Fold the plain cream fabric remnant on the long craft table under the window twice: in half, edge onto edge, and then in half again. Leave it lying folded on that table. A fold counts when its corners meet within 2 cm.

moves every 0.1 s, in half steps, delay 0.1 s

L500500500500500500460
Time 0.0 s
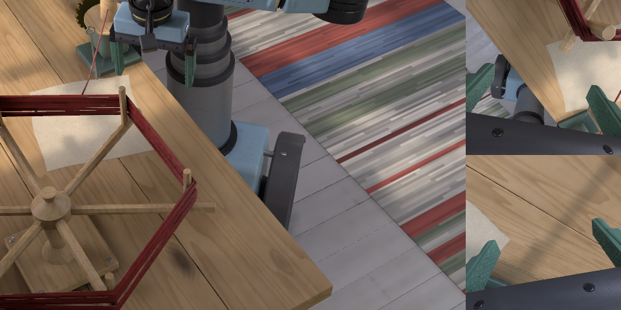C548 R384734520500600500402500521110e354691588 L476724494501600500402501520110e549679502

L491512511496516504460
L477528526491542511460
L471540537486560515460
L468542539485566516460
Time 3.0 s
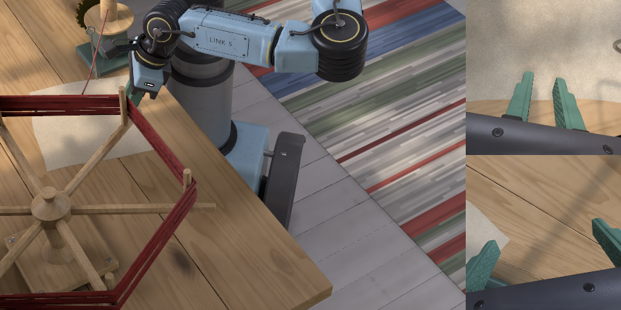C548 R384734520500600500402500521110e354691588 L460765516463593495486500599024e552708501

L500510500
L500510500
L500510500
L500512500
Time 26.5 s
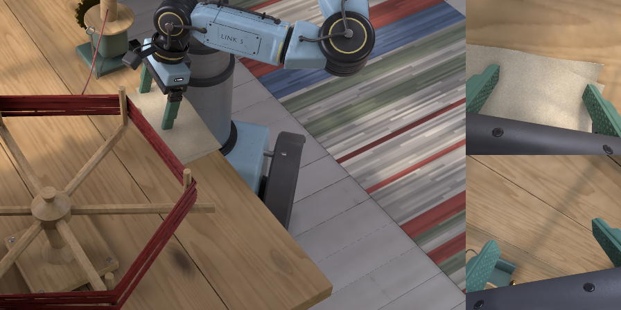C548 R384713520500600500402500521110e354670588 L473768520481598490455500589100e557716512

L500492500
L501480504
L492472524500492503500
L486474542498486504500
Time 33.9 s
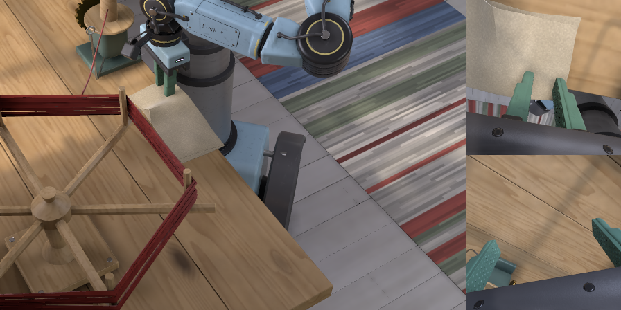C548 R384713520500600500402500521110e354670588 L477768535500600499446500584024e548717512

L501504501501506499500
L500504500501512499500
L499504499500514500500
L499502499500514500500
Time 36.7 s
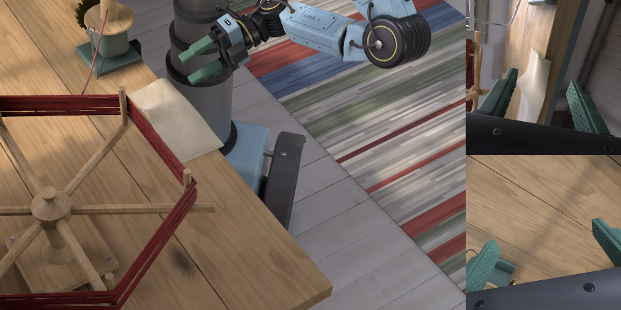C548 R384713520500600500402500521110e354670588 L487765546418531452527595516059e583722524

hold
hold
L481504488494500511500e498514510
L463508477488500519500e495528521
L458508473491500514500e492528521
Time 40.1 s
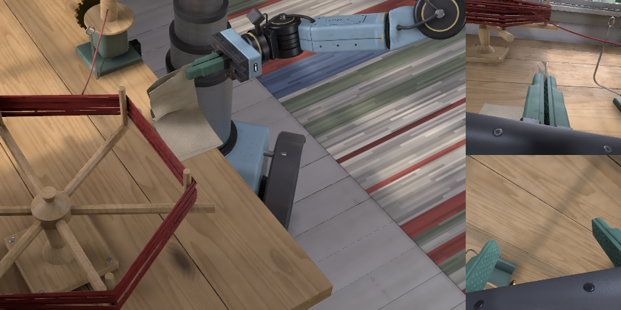C548 R384713520500600500402500521110e354670588 L488743519414503450451514586002e603712533

hold
L510518481511498506500
L519536461522498513500
L524544455527500516500
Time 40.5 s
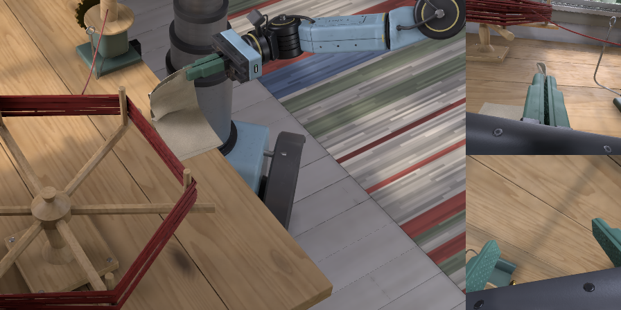C548 R384713520500600500402500521110e354670588 L489744517414504449450511586002e603712533

L525546456530500516500
L527546458543498521500
L527544458561494526500e502492496
L525540462579486534500e502494496
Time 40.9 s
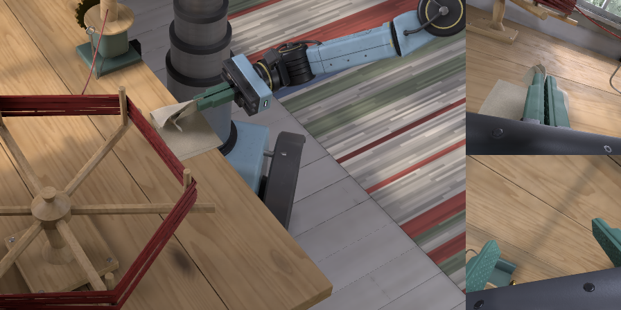C548 R384713520500600500402500521110e354670588 L494754508414505450450483585002e604712534

L522536467588480539500e504504507
L514526480570482531500e515526541
L511512488543486518500e519540563
L510506494529490512500e516538563
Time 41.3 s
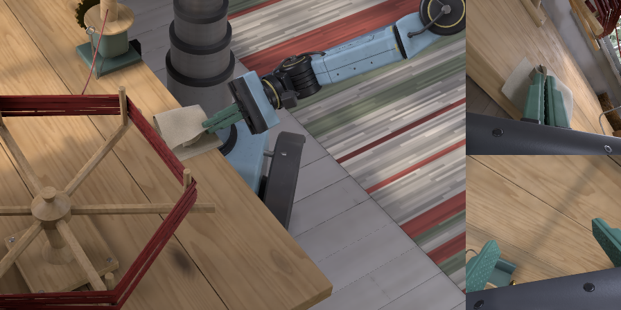C548 R384713520500600500402500521110e354670588 L498761501418514445452430553002e606713537

L507504493525490510500e510528547
L506504492525490510500e505518533
L506504495526490511500e503512524
L504506496526492511500e502508517
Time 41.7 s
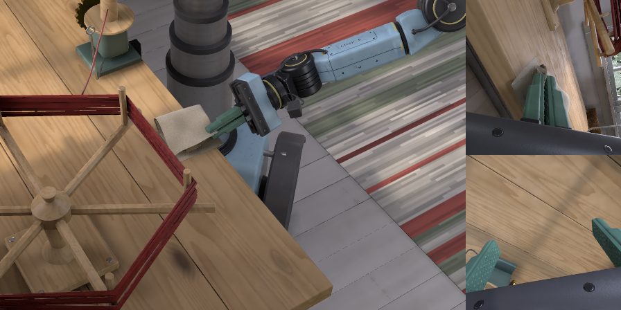C548 R384713520500600500402500521110e354670588 L500763499421520442455418534002e608719547

L506508495533488513500
L509510495558474526500
L510510496575466533500
L506506500551476521500
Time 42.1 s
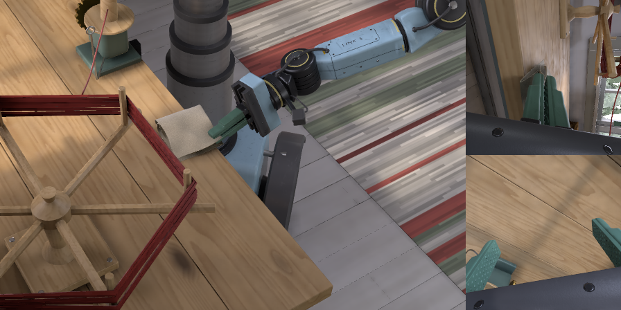C548 R384714520500600500402500521110e354670588 L501764498425528440464407502002e609721551

L503502500518492508500
hold
L500502500500500500500
hold
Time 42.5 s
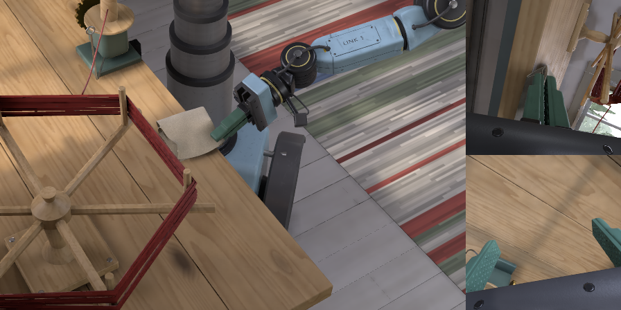C548 R384713520500600500402500521110e354670588 L502765498428534439474406477002e609722552

hold
L501496501500500500516
L503490503e504500507
L507490505e506500513
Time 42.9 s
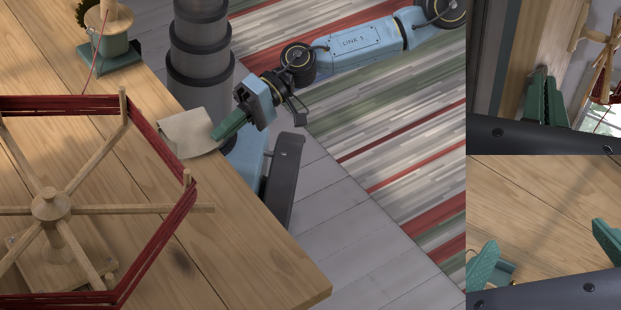C548 R384713520500600500402500521110e354670588 L502765498429534439474406477007e609722552

L511494509e509498516
L518492514e514494525
L524488521500500500510e521490532
L528482526e525484537
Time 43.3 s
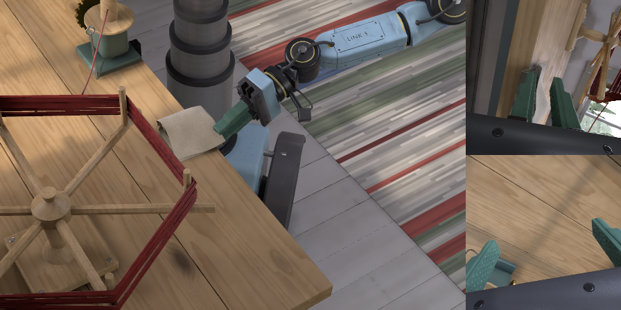C548 R384713520500600500402500521110e354670588 L505763500429535439474406477018e611721556

L528476526497502497517e527474530
L515472516493518483500e526454490
L497468508488536465500e519436446
L489470502484546458500e510430430
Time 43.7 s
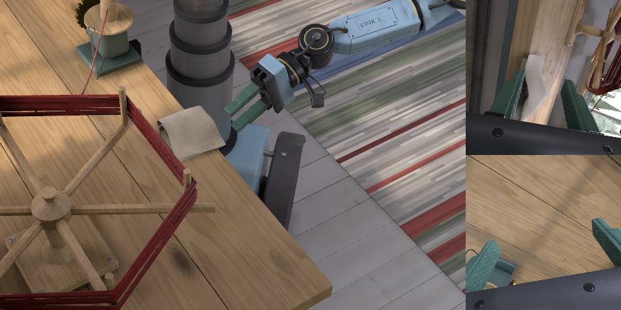C548 R384713520500600500402500521110e354670588 L510758505427537442468407481045e617715559

L486474502484546458500e500440433
L484478503485544457500e491456439
L476486503484548452500e477468432
L466494504483554451500
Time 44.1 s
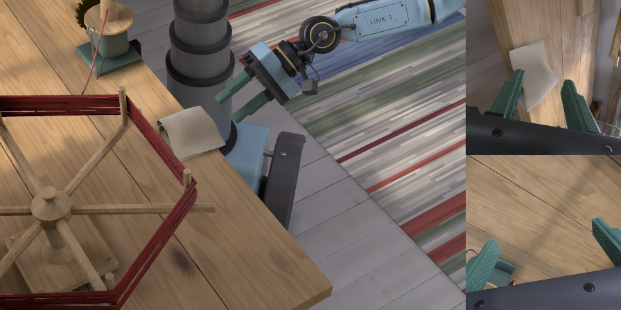C548 R384714520500600500402500521110e354670588 L507752505426555461438422506045e617702545

L457500503482556447500
L452506503480558445500
L450508501479560444500
L449508500481560442500
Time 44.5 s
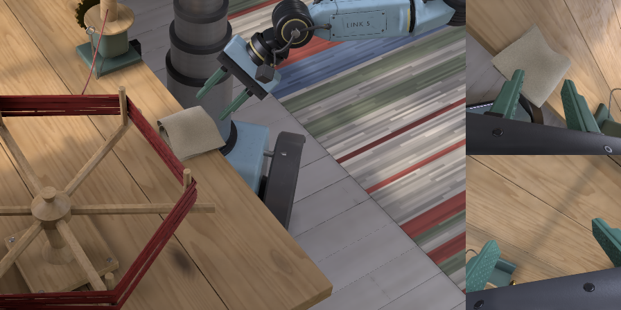C548 R384713520500600500402500521110e354670588 L498752506440577480424452544045e605699527

L449508497481560442500
L451508496478560442500
L463504498484546455500
L483500499493522477500
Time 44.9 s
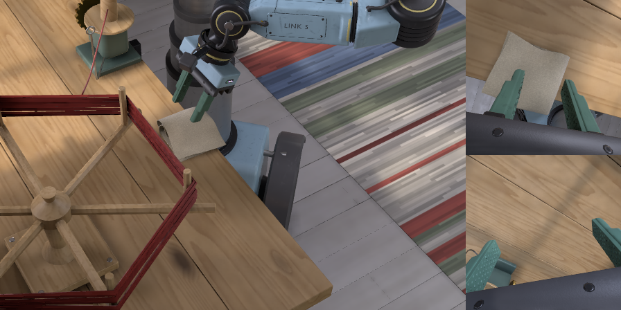C548 R384713520500600500402500521110e354670588 L488754505470595487441492580045e578695508

Le488488492
hold
hold
hold
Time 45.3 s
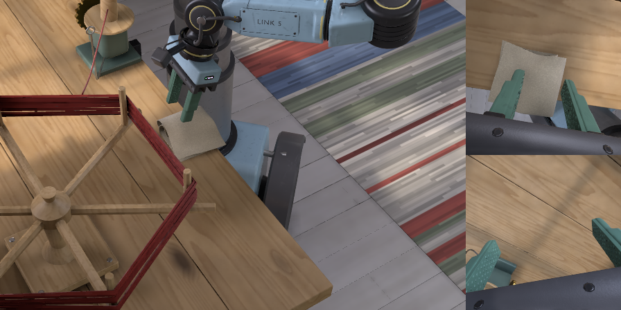C548 R384713520500600500402500521110e354670588 L486754505479597487449500586045e571692505

L495520491500500503500
L491538484
L491540487
L493528493
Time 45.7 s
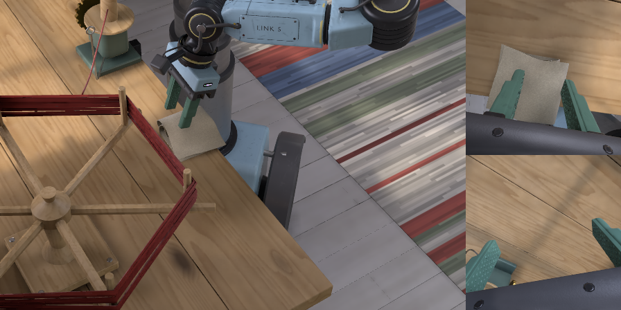C548 R384713520500600500402500521110e354670588 L485758503477597487449500586045e570694505

L496524501
L495522507
L495520507
L495518507
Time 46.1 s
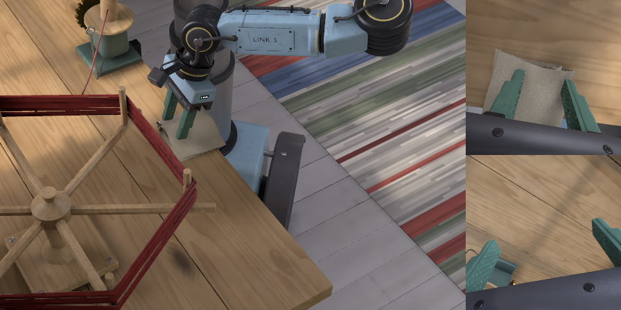C548 R384713520500600500402500521110e354670588 L483764503477596487449500586045e569698506

hold
L499504501
L500502500
hold
hold
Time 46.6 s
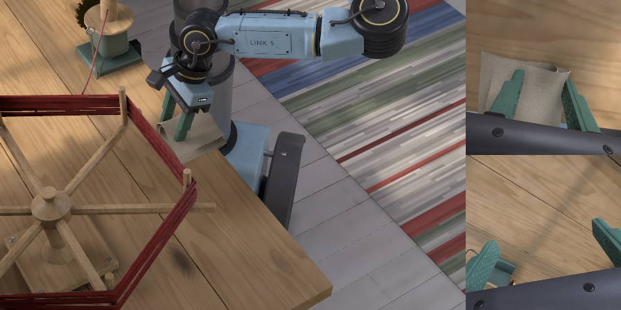C548 R384713520500600500402500521110e354670588 L483766504477596487449500586045e568699506

hold
L504494496
L509488492
L509484489
L508480491
L508472491
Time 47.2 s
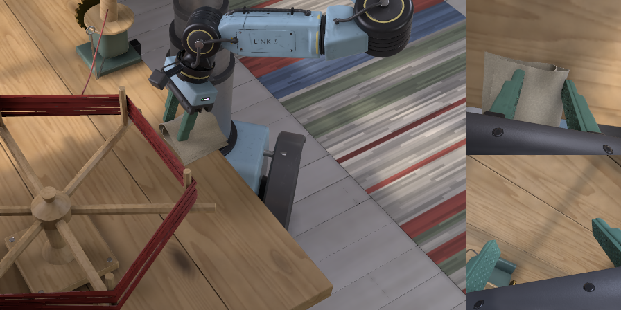C548 R384713520500600500402500521110e354670588 L484764502477596487449500586045e570698506

L507466493
L504476496
L501492499
hold
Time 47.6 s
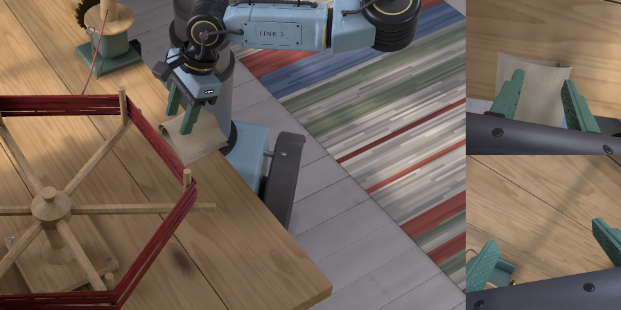C548 R384713520500600500402500521110e354670588 L486758501477596487449500586045e572695506

hold
L497512500501500499500
L494524500
L496524498
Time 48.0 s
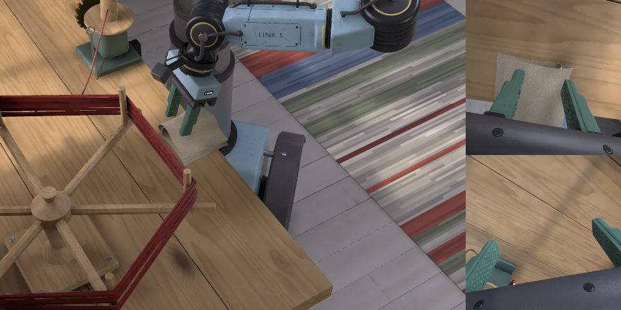C548 R384713520500600500402500521110e354670588 L485760501478597487449500586045e571695506

L500518497
L504516496
L505514493
L506512492e503496500
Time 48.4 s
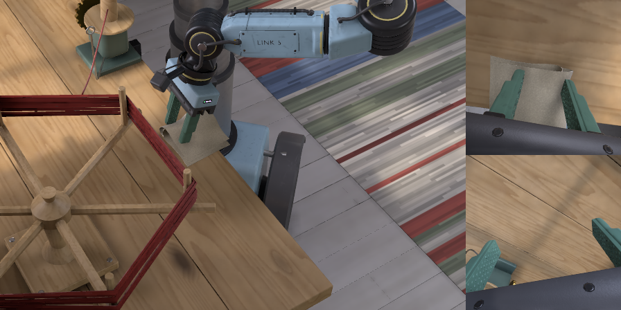C548 R384713520500600500402500521110e354670588 L485764500478597487449500586045e571697506

L506510492
hold
hold
hold
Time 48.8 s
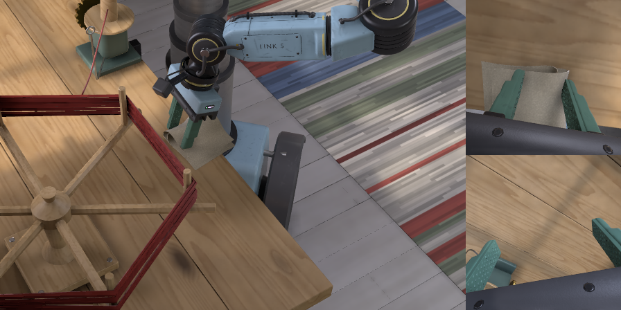C548 R384713520500600500402500521110e354670588 L486765499478597487449499586045e571697506

L500488500
L501478499499498499495
L506478498500488497500
L510486496503478495500
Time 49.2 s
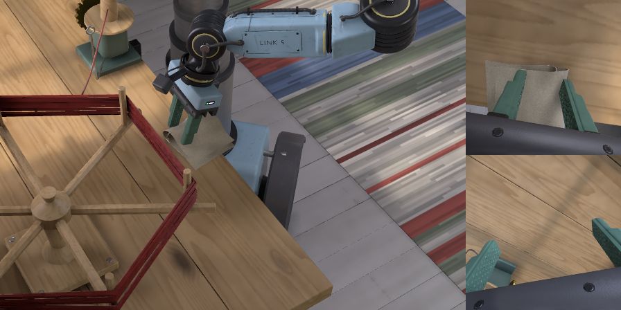C548 R384713520500600500402500521110e354670588 L487762499479597487447500585040e571696506

L512490495503472495500
L510492494503474495500
L512502492503484497500
L513512488
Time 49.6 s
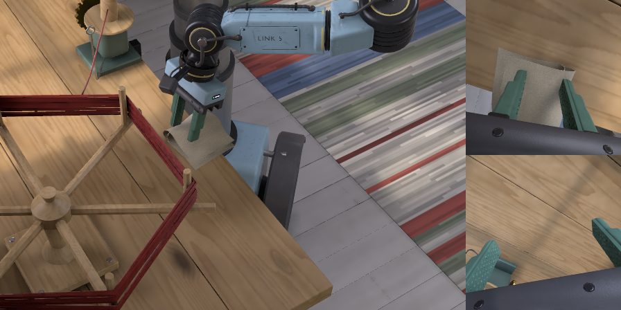C548 R384713520500600500402500521110e354670588 L489760497485598485433501574040e571695506

L510518494
L503520497
L500518497
L503520497
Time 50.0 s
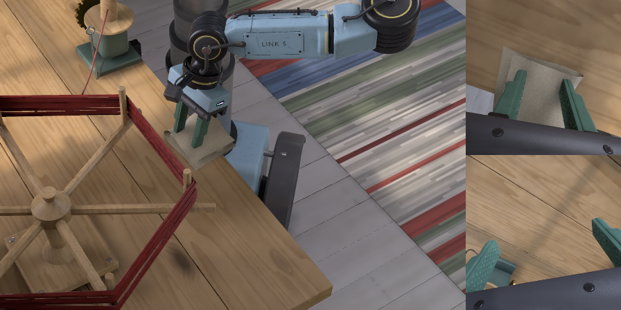C548 R384713520500600500402500521110e354670588 L490763496485598486432500573040e572696506

L501518499
L500514500
hold
hold
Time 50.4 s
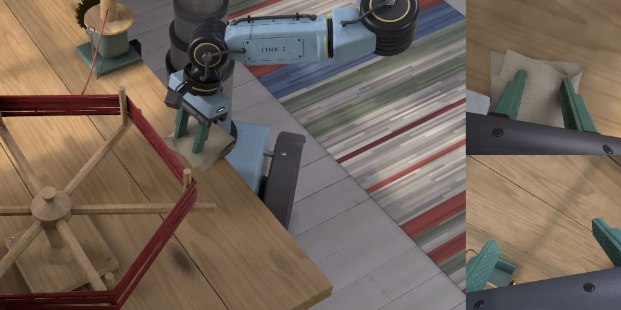C548 R384713520500600500402500521110e354670588 L491767496485598486432500573040e572698507

hold
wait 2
L500502500503500503500
L500502500504500504500
hold
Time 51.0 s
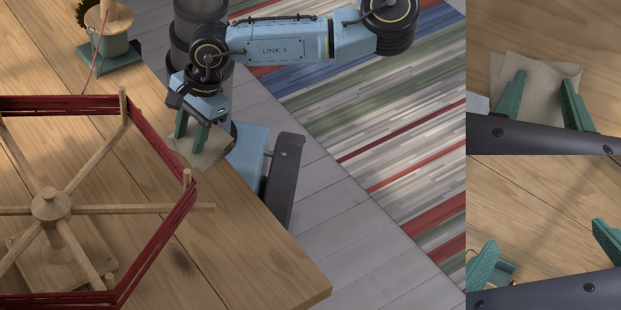C548 R384713520500600500402500521110e354670588 L491767496484598487432499573040e572698507

L499504501500502500500
L496504504500506500500
L493502507500512500500
L488502508500516500500
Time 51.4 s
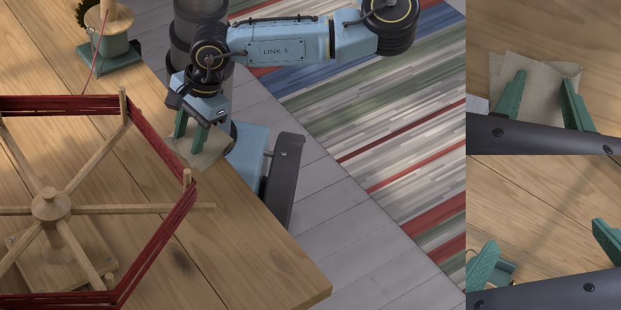C548 R384713520500600500402500521110e354670588 L490767496483598488434498575040e572699507

L487504509500520500500
L485502510500520500500
L485502510500520500500
L484502512500522500500
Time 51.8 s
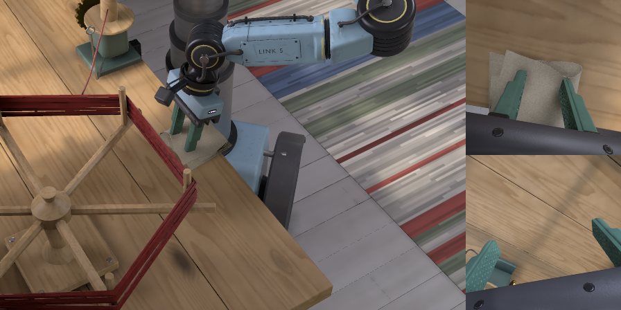C548 R384713520500600500402500521110e354670588 L487767498482598490445498584040e571698507

L485502510501522501500
L487502509501518501500
L490502506500514500500
L491504505500510500500
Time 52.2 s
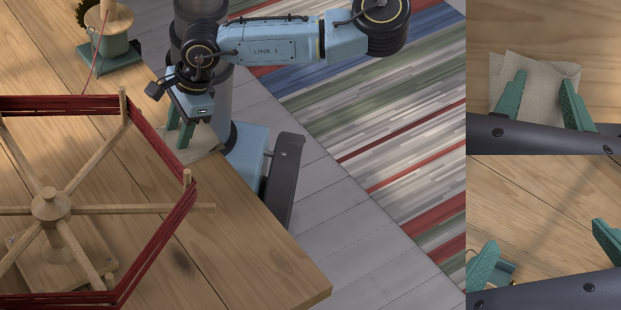C548 R384713520500600500402500521110e354670588 L485767500480598493458498591040e568698506

L496502504500506500500
hold
hold
hold
L499486501
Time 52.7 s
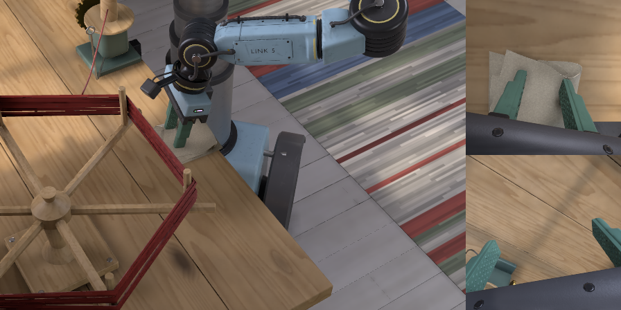C548 R384713520500600500402500521110e354670588 L484767501480598493461499592040e567698506

L501466501504498504505
L517446507514478528500
L535440512522456552500
L546454515527446564500
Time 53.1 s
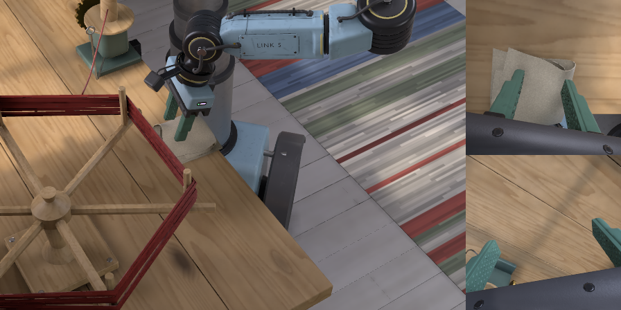C548 R384714520500600500402500521110e354670588 L485761502473596496456491589045e574697507

L549472516530446567500
L549484516530446567500
L549488513530444567500e604502605
L545496514531444568500
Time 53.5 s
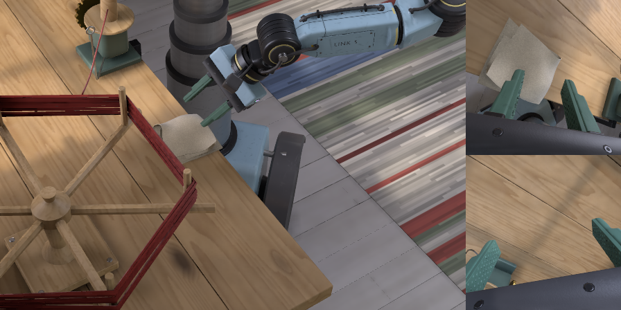C548 R384714520500600500402500521110e354670588 L495754505433574495439449561045e603700526

L538504512529446565500
L525510510522458552500
L515512511516470539500
L508512509514474533500
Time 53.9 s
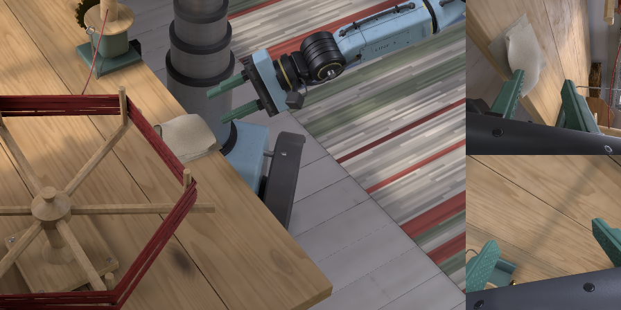C548 R384713520500600500402500521110e354670588 L503754508412541477454415526045e616703544

L508514509514474531500
L511522509516466539500
L515532514524454554500
L516532512520460546500
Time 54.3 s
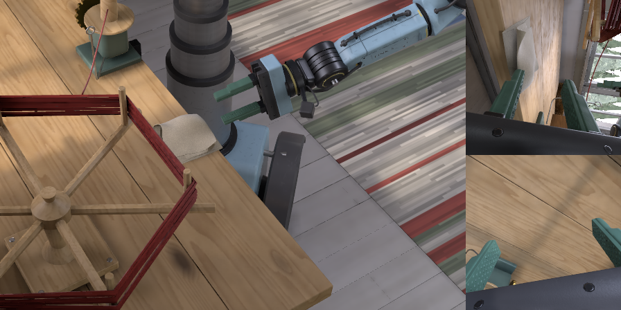C548 R384713520500600500402500521110e354670588 L504757510410521462474404508045e616715558

L508518506509480522500
L501504501
L500500500
L500500500500500500485
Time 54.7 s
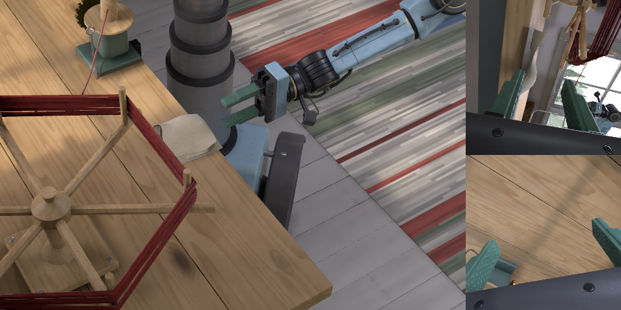C548 R384713520500600500402500521110e354670588 L506761512415507447494400496045e613722566

L499502496503500497500
L499502490506500492500
L498502486509500486500
L498502489508500485500
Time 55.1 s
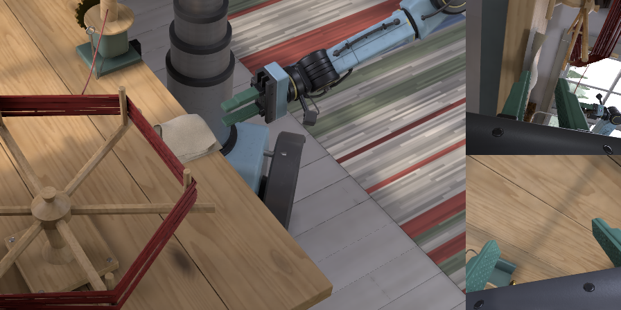C548 R384713520500600500402500521110e354670588 L506761511416510447492401494030e613722566

L492496491506502489500e502494487
L495498488509502489500e512464436
L501504480511500482500e513452421
L502506482511500479500e505456431
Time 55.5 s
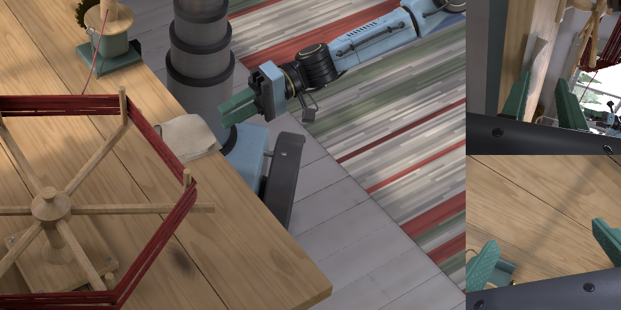C548 R384713520500600500402500521110e354670588 L505761508417521449483402488030e614720562

L501506483512500481500
L501506483514500480500
L501504483512500481500
L499502487509500484500
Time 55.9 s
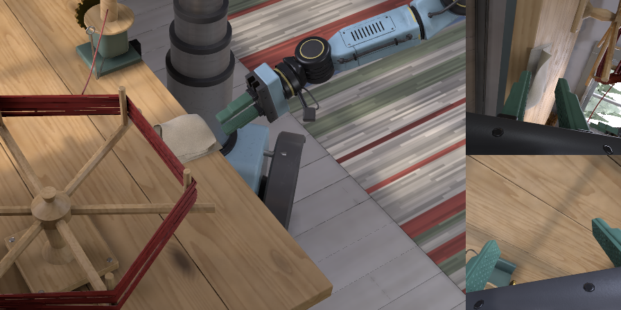C548 R384713520500600500402500521110e354670588 L505762504421537451469407480030e614711548

L499504490508502488500
L499504490508502488500
L495502491509502489500e486462451
L496500490509500489500e478446436
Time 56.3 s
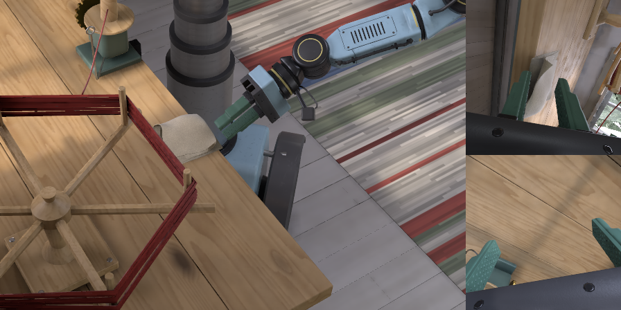C548 R384713520500600500402500521110e354670588 L505763501425548454459412475030e613706540

L495500486505500490500e476452443
L488502484e476474458
L478502485e475490466
L475500484e472494469
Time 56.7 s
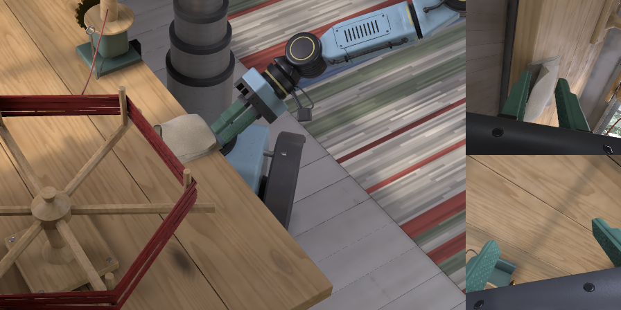C548 R384714520500600500402500521110e354670588 L504763498428554456454416472030e608697529

L478498487e476492473
L482500489
L489500491
hold
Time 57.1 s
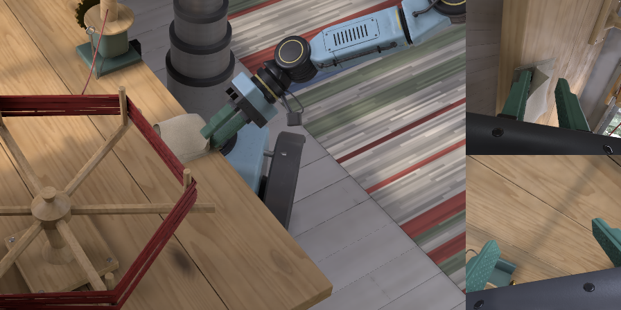C548 R384713520500600500402500521110e354670588 L499763495428554456454416472030e603696524

hold
L499498501500512500500e499484493
L497498503501526501500
L499498501500532503500e503474495
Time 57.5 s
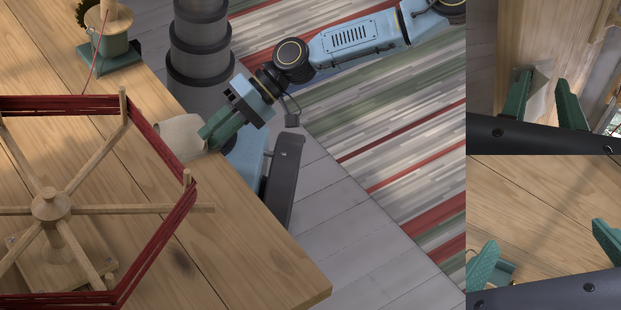C548 R384714520500600500402500521110e354670588 L498763495427554459453416473030e602695523

L500498503500532503500
L500496503499532501500
L499496501499532501500
L499498501500532503500
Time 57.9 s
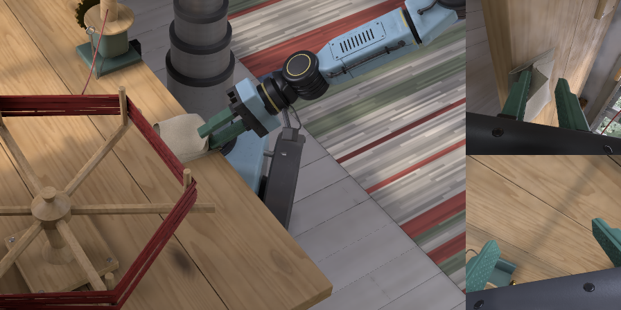C548 R384713520500600500402500521110e354670588 L498762496418553477449415485030e603691522

L500500503500530503500e505524512
L501500501500530503500
L501500501499532501500e498534510
L499498501500532503500
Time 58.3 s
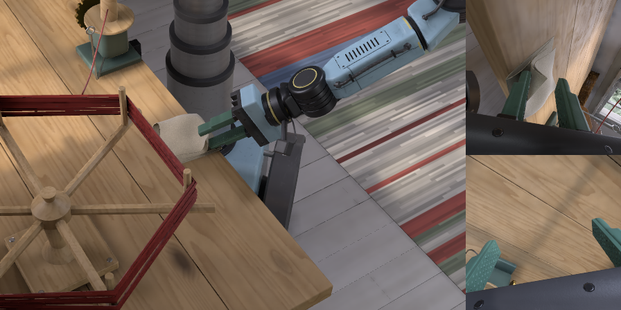C548 R384713520500600500402500521110e354670588 L498762496414552496448414497030e603695524

L500502503500528500500
L499502501498516489500
L497504503497504476500
L496502501497498470500
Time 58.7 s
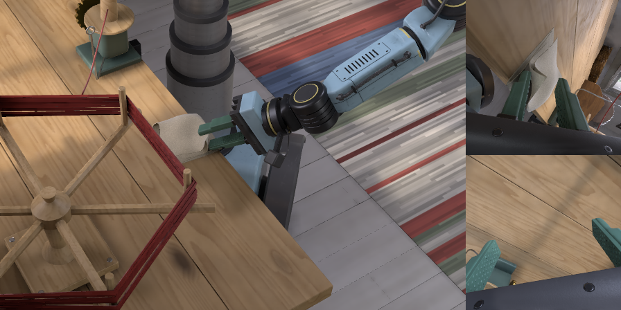C548 R384713520500600500402500521110e354671588 L498762496417554513447416507030e601697522

L497504500498496467500
L497506500498496467500
L500506500498496467500
L500506500498494467500e443428463
